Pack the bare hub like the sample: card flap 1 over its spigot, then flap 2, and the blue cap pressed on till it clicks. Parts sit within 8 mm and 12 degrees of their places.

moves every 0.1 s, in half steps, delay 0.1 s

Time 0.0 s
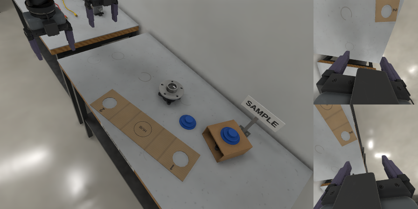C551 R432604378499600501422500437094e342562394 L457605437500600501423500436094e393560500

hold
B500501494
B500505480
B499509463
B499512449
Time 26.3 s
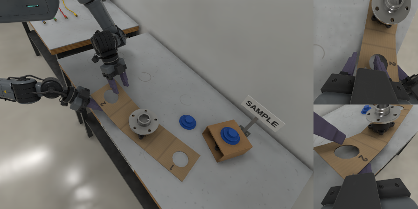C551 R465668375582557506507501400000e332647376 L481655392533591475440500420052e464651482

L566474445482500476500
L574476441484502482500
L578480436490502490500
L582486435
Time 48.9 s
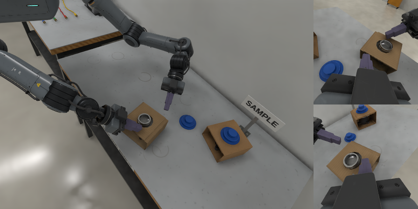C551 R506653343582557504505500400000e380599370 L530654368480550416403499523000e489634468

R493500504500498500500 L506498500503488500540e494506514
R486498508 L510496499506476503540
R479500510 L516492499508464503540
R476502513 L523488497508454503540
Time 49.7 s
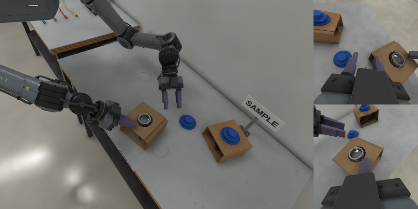C551 R499652348582557505506500400000e369608362 L537650368521559422404496472049e481641472

R480502514 L523486503511450503500
R484502510 L523490503513450504500
R490502504 L528494503517456508500e507494442
L533498504523462514500e516482414
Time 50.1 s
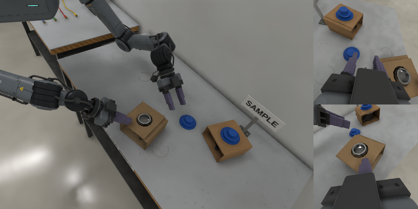C551 R495652350582557505506500400000e363612359 L543648368544567440421497438049e479643468

L533502501525476517500e518470400
L528506500524490518500e516460397
L527502501521494518500e477472373
L525518500525498525500e465470368
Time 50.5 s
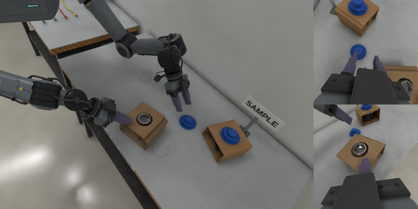C551 R495652350582557505506500400000e362612359 L550648369543581460432500427049e482637448

L524542490531502534500e501446408
L535546490530502530500e547436470
R504504501 L545548497524500521500
L538544501516500513500
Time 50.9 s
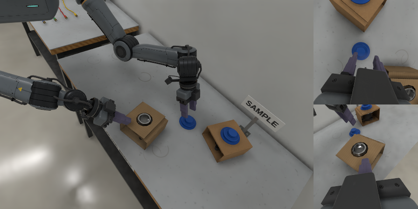C551 R495652350582557505506500400000e362612359 L557656367524595477432500427049e483627429

L525530503507500507500
L513516501503500503500
hold
hold
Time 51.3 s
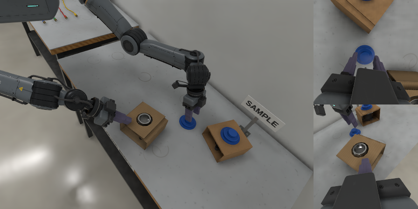C551 R495652350582557505506500400000e362612359 L561661367518597483432500427049e491618431

hold
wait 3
L499502501
hold
hold
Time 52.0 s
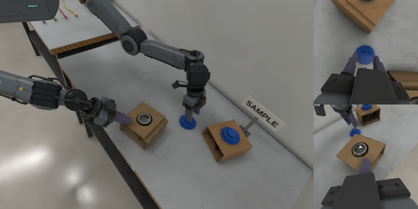C551 R495652350582557505506500400000e362612359 L561661367519597483432500427049e491619432

L500502500
L500512500
L501524499
L501530499
L500532500
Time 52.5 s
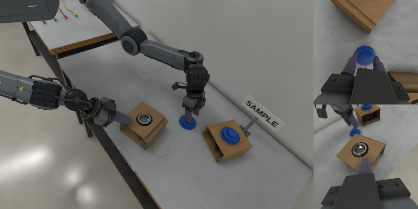C551 R495652350582557505506500400000e362612359 L562664367519597483432500427049e491619433

L500530500
L499524501
L499512501
hold
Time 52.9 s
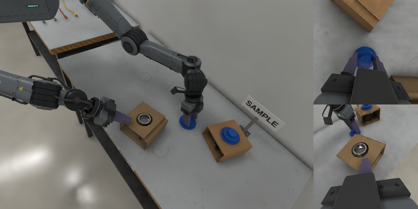C551 R495652350582557505506500400000e362612359 L562670367519597483432500427049e491620434

L500502500
L500502500500500500460
L500502500500500500460
L499502501500500500460
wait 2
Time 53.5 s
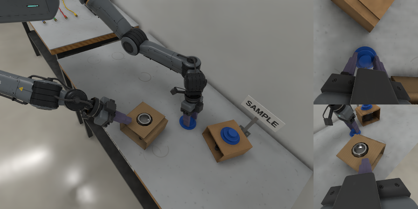C551 R495652350582557505506500400000e362612359 L562670367519597483432500427047e491621434

L500502500500500500460
hold
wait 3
Le506492503
Le516480504
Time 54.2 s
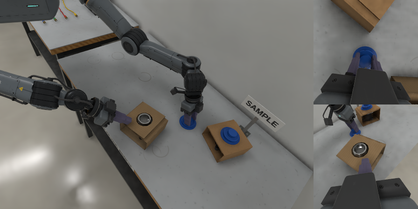C551 R495652350582557505506500400000e362612359 L562671367519597483432500427035e491621434

Le521474507
Le523470506
Le521468504
Le518470504
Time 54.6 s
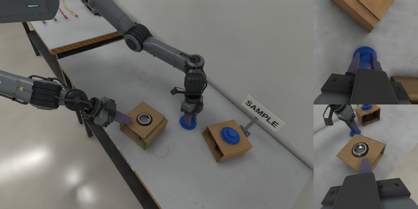C551 R495652350582557505506500400000e362612359 L562671367519597483432500427035e495615436

Le517470503
Le516470501
Le513474501
Le511474500
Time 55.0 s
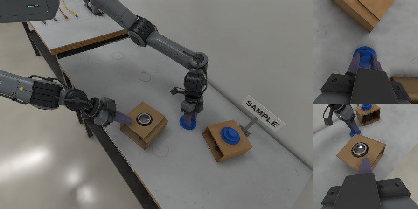C551 R495652350582557505506500400000e362612359 L562671367519597483432500427035e498609436

Le511472500
Le510474499
Le508476497
Le507478499
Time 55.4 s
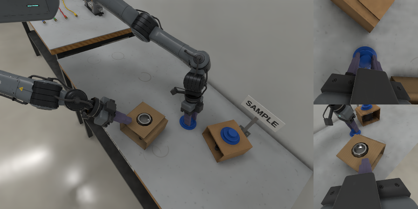C551 R495652350582557505506500400000e362612359 L562671367519597483432500427035e501603436

Le506478497
Le506478497
hold
Le504482499
